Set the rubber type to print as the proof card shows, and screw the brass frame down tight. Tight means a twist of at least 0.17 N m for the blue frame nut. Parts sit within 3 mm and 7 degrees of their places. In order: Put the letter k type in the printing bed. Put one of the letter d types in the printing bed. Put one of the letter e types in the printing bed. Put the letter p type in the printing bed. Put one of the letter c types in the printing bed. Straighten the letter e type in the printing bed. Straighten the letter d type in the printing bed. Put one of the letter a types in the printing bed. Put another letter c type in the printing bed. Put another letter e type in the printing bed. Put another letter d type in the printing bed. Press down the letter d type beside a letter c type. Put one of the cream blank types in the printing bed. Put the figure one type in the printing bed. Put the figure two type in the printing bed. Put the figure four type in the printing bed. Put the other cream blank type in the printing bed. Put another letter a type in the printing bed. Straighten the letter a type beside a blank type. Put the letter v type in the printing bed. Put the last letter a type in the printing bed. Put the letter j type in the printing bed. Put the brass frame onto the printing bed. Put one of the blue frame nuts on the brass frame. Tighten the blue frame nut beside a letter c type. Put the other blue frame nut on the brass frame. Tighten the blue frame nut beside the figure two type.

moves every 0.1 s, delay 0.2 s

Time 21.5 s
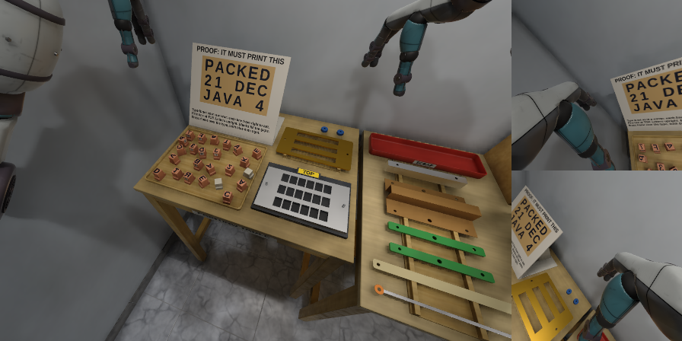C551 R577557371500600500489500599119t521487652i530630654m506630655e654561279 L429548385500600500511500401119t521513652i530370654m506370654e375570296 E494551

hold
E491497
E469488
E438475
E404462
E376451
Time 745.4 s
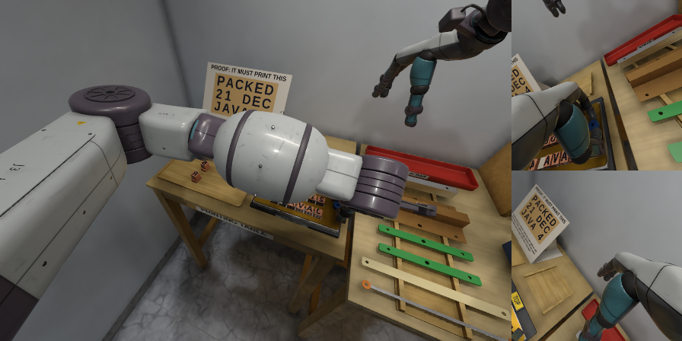C546 R585560365500600500495500600119t521486652i530630654m506630654e656564269 L555616327500600500481500402008t523463633i527424635m509445595e438551328 E497546

Lt495493498i505506498
Lt496492499i504506499
Lt497491499i503506499
Lt498492499
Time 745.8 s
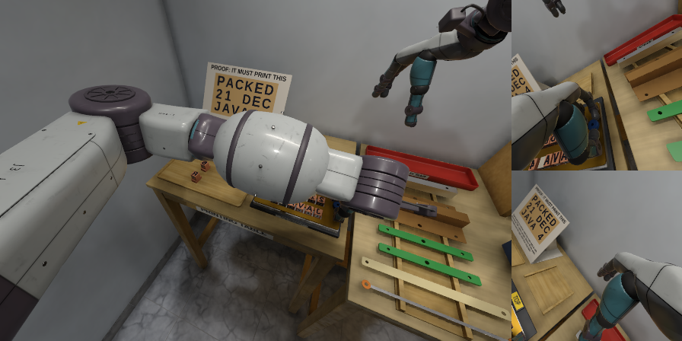C546 R585560365500600500495500600119t521486652i530630654m506630654e656564269 L555616327500600500481500402006t518462633i533427635m509445595e438551328 E497546

Lt497497499i503499500
Lt496500499i504496500
Lt496502499i504495500
Lt499503500i500495501
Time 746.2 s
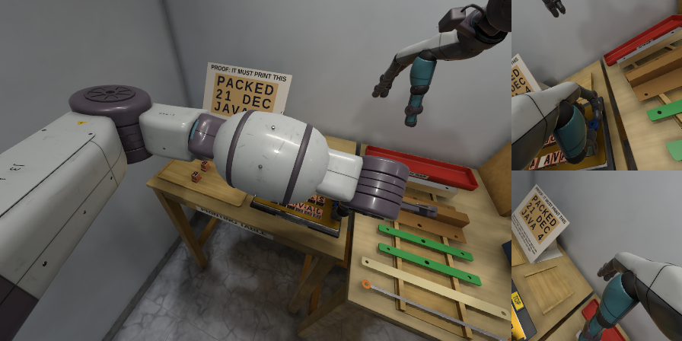C546 R585560365500600500495500600119t521486652i530630654m506630654e657564269 L555616327500600500481500402002t512460634i538430635m509445595e438551328 E497546

Lt506504500i495494500
Lt512504500i489494500
Lt513503500i488496500
Lt509501500i492499500
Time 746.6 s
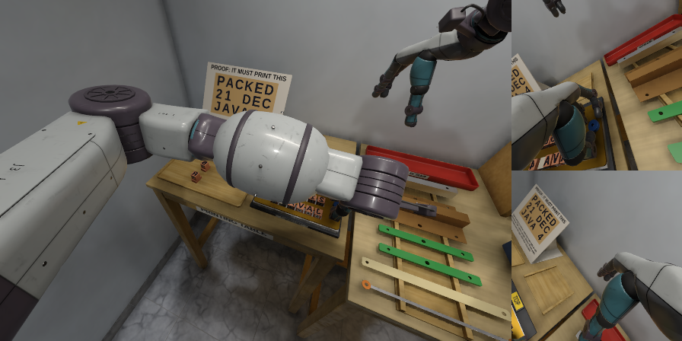C546 R585560365500600500495500600119t521486652i530630654m506630654e656564269 L555616327500600500481500402009t511463633i539423636m509445595e438551328 E497546

Lt504497499i496504499
Lt502494499i500507499
Lt501493499i500507499
Lt499495499i501505499
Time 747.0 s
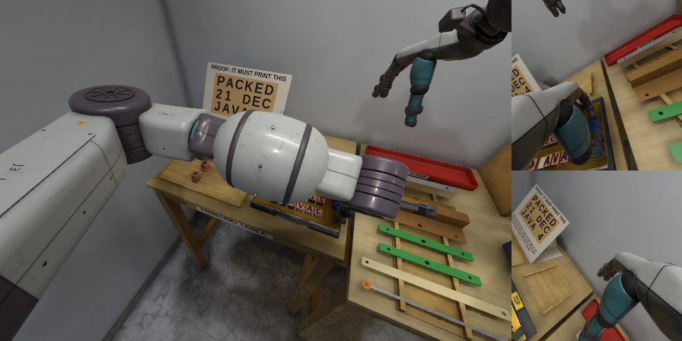C546 R585560365500600500495500600119t521486652i530630654m506630654e656564269 L555616327500600500481500402012t524465633i527421635m509445595e438551328 E497546

Lt498495499i502504499
Lt496495498i503505498
Lt495495498i504505498
Lt495494498i505506498
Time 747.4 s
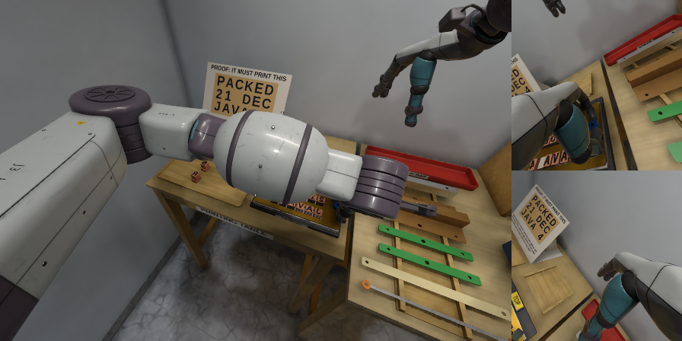C546 R585560365500600500495500600119t521486652i530630654m506630654e656564269 L555616327500600500481500402008t523463633i527425635m509445595e438551328 E497546

Lt495493499i504506499
Lt496492499i504506499
Lt497492499
hold
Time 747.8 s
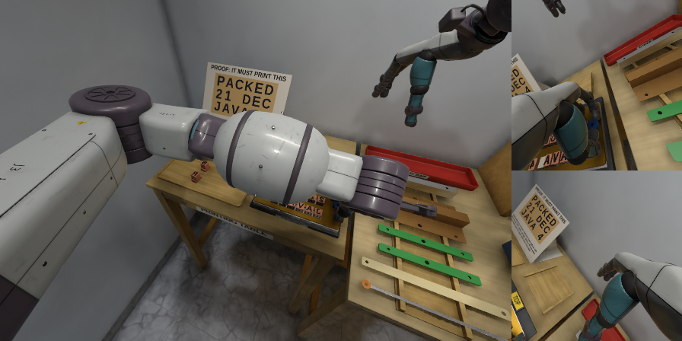C546 R585560365500600500495500600119t521486652i530630654m506630654e656564269 L555616327500600500481500402005t516462633i534428635m509445595e438551328 E497546

Lt496499499i503498500
Lt495501500i504495501
Lt497502500i504495501
Lt503503499i498494500
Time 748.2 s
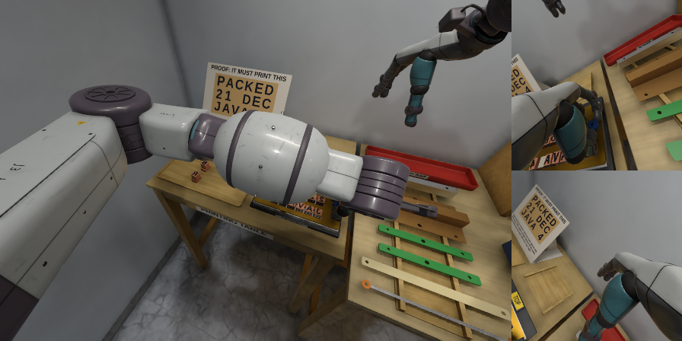C546 R585560365500600500495500600119t521486652i530630654m506630654e657564269 L555616327500600500481500402002t512460634i538430635m509445595e439551328 E497546

Lt510504500i491494500
Lt514504500i488494500
Lt511502500i490498500
Lt507499499i495502499
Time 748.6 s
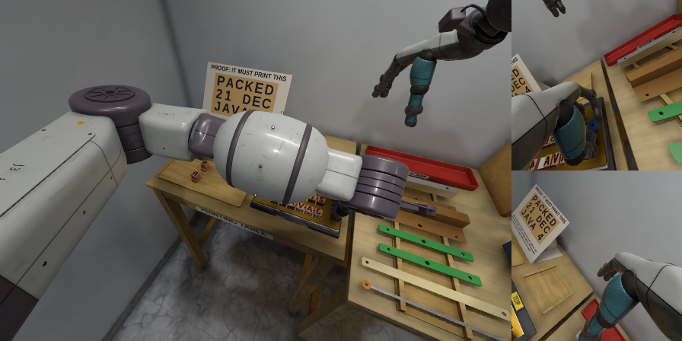C546 R585560365500600500495500600119t521486652i530630654m506630654e657564269 L555616327500600500481500402011t515465634i534421636m509445595e438551328 E497546

Lt502496499i498506499
Lt501494499i500508499
Lt500494499i501506499
Lt499495499
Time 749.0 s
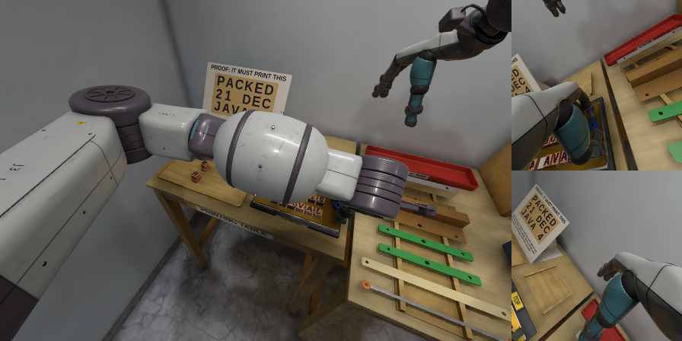C546 R585560365500600500495500600119t521486652i530630654m506630654e656564269 L555616327500600500481500402011t524465633i527423635m509445595e438551328 E497546

Lt497495499i503504499
Lt496495498i504505498
Lt495494498i505506498
Lt494493498i504506498
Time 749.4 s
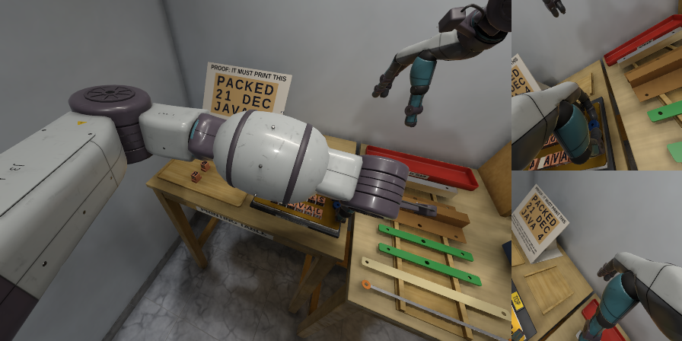C546 R585560365500600500495500600119t521486652i530630654m506630654e656564269 L555616327500600500481500402007t522463634i529425636m509445595e438551328 E497546

Lt495492499i504506499
Lt496492499i503505499
Lt498492499i502505499
Lt496498499i503499500
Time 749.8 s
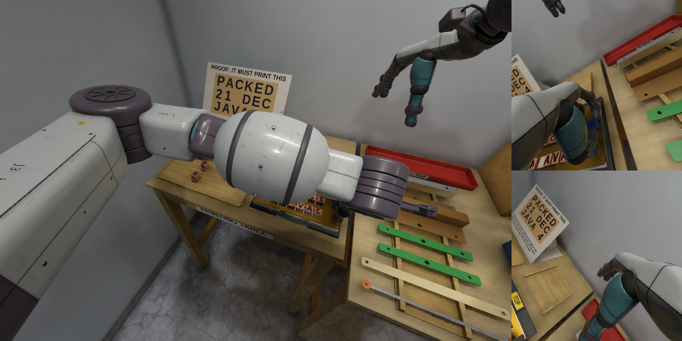C546 R585560365500600500495500600119t521486652i530630654m506630654e656564269 L556616327500600500481500402004t515461634i536429635m509445595e439551328 E497546

Lt495501499i504495500
hold
Lt501503500i500494501
Lt508504500i494494500
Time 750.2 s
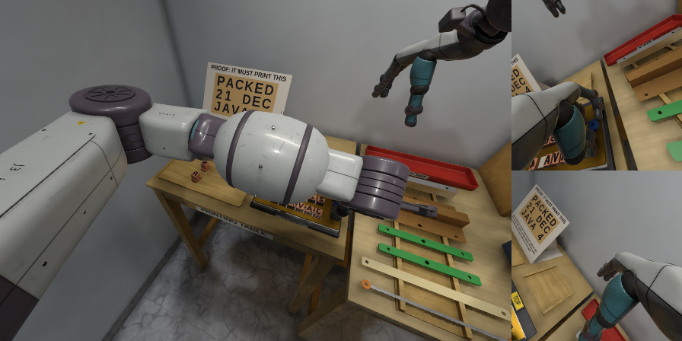C546 R585560365500600500495500600119t521486652i530630654m506630654e656564269 L555616327500600500481500402004t509461633i540428635m509445595e438551328 E497546

Lt513504500i489494500
Lt513503500i489496500
Lt508500500i493500500
Lt504497499i497505499
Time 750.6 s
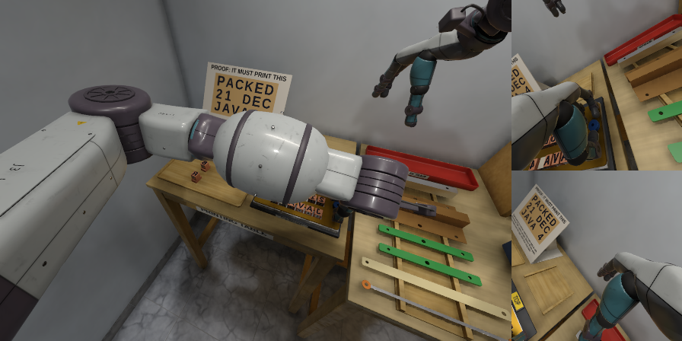C546 R585560365500600500495500600119t521486652i530630654m506630654e657564269 L555616327500600500481500402013t519466633i532420635m509445595e438551328 E497546

Lt501494499i499508499
Lt499494499i500507499
Li501505499
Lt498495499i502505499
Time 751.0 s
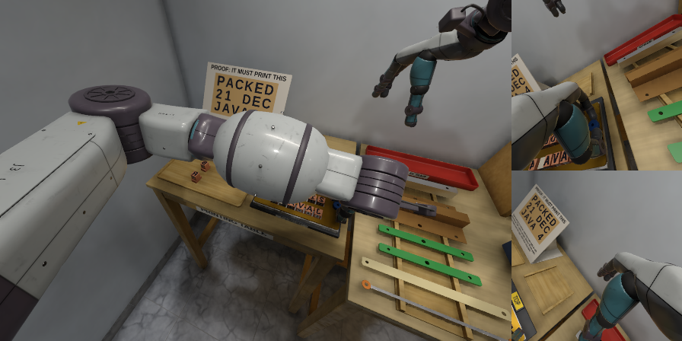C546 R585560365500600500495500600119t521486652i530630654m506630654e656564269 L555616327500600500481500402009t524464633i527424635m509445595e438551328 E497546

Lt497495498i504505498
Lt495494498i504505498
Lt494493498i504506498
Lt494492499i504506499
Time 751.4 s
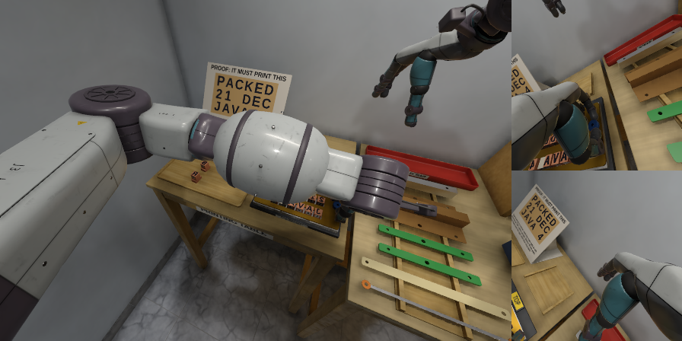C546 R585560365500600500495500600119t521486652i530630654m506630654e656564269 L556616327500600500481500402007t522463633i530425636m509445595e438551328 E497546

Li504506499
Lt497491499
Lt496497499i503500500
Lt496499499i504497500
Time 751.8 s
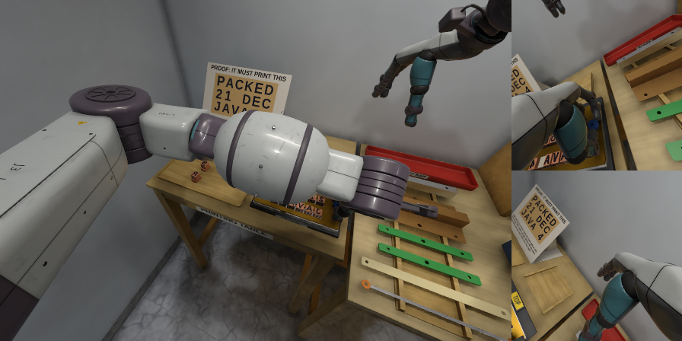C546 R585560365500600500495500600119t521486652i530630654m506630654e656564269 L556616327500600500481500402003t514461634i536430635m509445595e439551328 E497546

Lt495501499i504495500
Lt499503499i502495500
Lt505503500i496494501
Lt511504500i490494500
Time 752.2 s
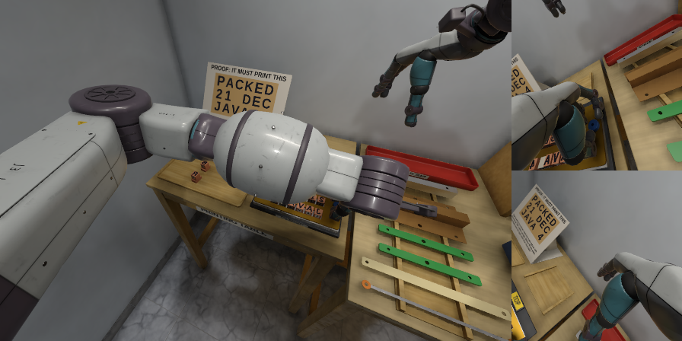C546 R585560365500600500495500600119t521486652i530630654m506630654e656564269 L555616327500600500481500402005t509461633i541426635m509445595e438551328 E497546

Lt513503500i487495500
Lt510501500i491499500
Lt505498499i496503499
Lt502495499i499507499
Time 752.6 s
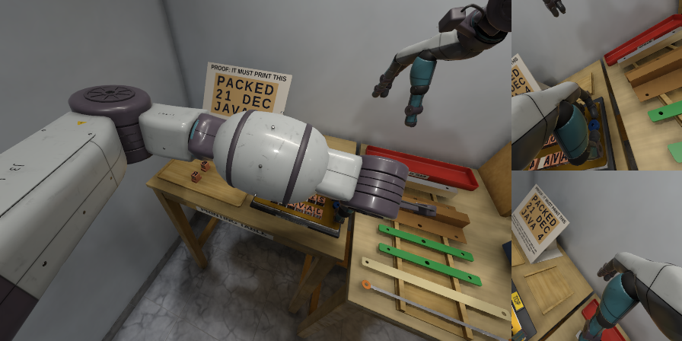C546 R585560365500600500495500600119t521486652i530630654m506630654e656564269 L555616327500600500481500402013t521466633i529419636m509445595e438551328 E497546

Lt501494499i500508499
Lt500495499
Lt498495499i502505498
Lt497495499i503504498
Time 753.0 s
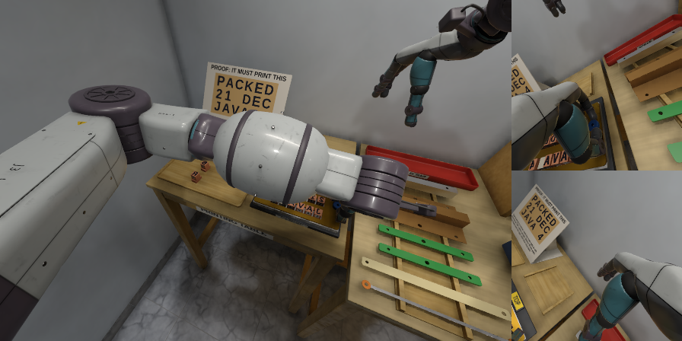C546 R585560365500600500495500600119t521486652i530630654m506630654e656564269 L555616327500600500481500402008t524463633i526424636m509445595e438551328 E497546

Lt496495499i505505498
Lt495494498i505505498
Lt495493498i505506498
Lt495492499i503506499
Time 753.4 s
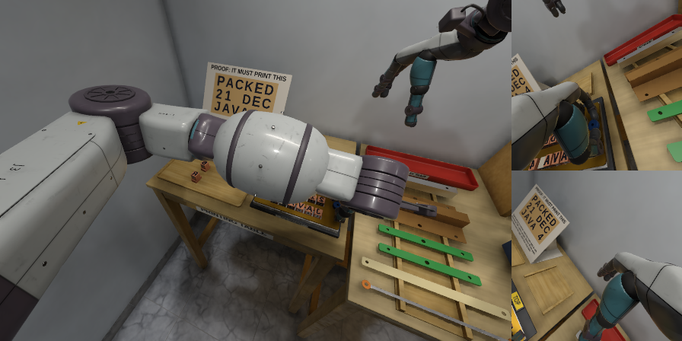C546 R585560365500600500495500600119t521486652i530630654m506630654e656564269 L555616327500600500481500402007t520463634i531426635m509445595e438551328 E497546

Lt496492499i502506499
Lt498492499
Lt497499499i504498500
Lt496501499i505495500
